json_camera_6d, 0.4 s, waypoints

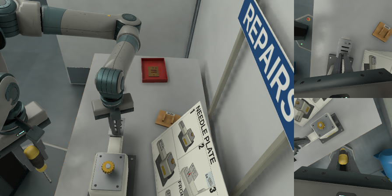R -285 160 614, -4 66 75, -65 55 -52, 29. L -116 118 883, -4 64 76, 95 -21 22, 8. Base. Camera 870, 4 -66 -75
{"right": {"position": [-0.285, 0.160, 0.614], "rotation": [0.756, 0.514, -0.406, -0.653, 0.550, -0.521], "gripper": 0.029}, "left": {"position": [-0.116, 0.118, 0.883], "rotation": [-0.304, -0.735, 0.606, 0.952, -0.210, 0.223], "gripper": 0.008}, "base": [0.000, 0.000, 0.000]}

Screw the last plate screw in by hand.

{"right": {"position": [-0.285, 0.159, 0.614], "rotation": [0.756, 0.513, -0.406, -0.653, 0.549, -0.521], "gripper": 0.000}, "left": {"position": [-0.116, 0.118, 0.883], "rotation": [-0.300, -0.736, 0.607, 0.953, -0.207, 0.221], "gripper": 0.015}, "base": [0.000, 0.000, 0.000]}
